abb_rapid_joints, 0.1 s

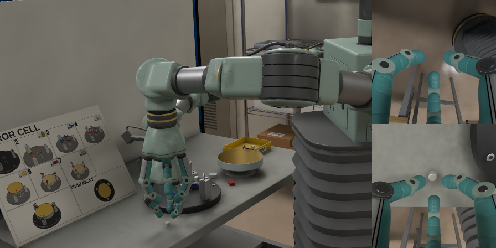R joints 83 10 -97 74 -124 97 18, 549 -10 44, 0 0 -100, -95 -31 0, 27, tips 0 -21 146, 19 11 147, -19 11 146. L joints 113 42 -112 92 -104 100 -75, 534 266 210, 0 0 -100, 0 -100 0, 29, tips 0 23 146, 20 -11 147, -19 -11 147. Torso joints 430. Base. Camera 491 1294 647, 0 -96 -27, -100 2 -6
T_ROB_R: MoveAbsJ [83.5,9.6,-96.7,74.3,-123.8,96.8,18.0], vmax, fine, tool0;
T_ROB_R: g_MoveTo 26.8;
T_ROB_R: Set_thumb [0.0,-21.2,146.3];
T_ROB_R: Set_index [18.5,10.8,146.6];
T_ROB_R: Set_middle [-18.8,10.7,146.4];
T_ROB_L: MoveAbsJ [112.5,42.2,-112.3,91.7,-104.2,99.5,-75.4], vmax, fine, tool0;
T_ROB_L: g_MoveTo 29.3;
T_ROB_L: Set_thumb [0.0,23.0,146.3];
T_ROB_L: Set_index [19.6,-11.1,146.7];
T_ROB_L: Set_middle [-19.3,-11.3,146.7];
Set_torso [429.8];
Set_base [0.0,0.0,0.0];

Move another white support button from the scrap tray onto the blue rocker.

T_ROB_R: MoveAbsJ [83.5,9.9,-96.7,74.7,-123.8,96.8,18.1], vmax, fine, tool0;
T_ROB_R: g_MoveTo 27.0;
T_ROB_R: Set_thumb [0.0,-20.9,146.3];
T_ROB_R: Set_index [18.3,11.2,146.5];
T_ROB_R: Set_middle [-18.8,10.9,146.4];
T_ROB_L: MoveAbsJ [112.5,42.1,-112.2,91.6,-104.2,99.5,-75.3], vmax, fine, tool0;
T_ROB_L: g_MoveTo 29.6;
T_ROB_L: Set_thumb [0.0,23.2,146.4];
T_ROB_L: Set_index [20.0,-11.2,146.9];
T_ROB_L: Set_middle [-19.7,-11.4,146.8];
Set_base [-0.1,-0.1,0.0];
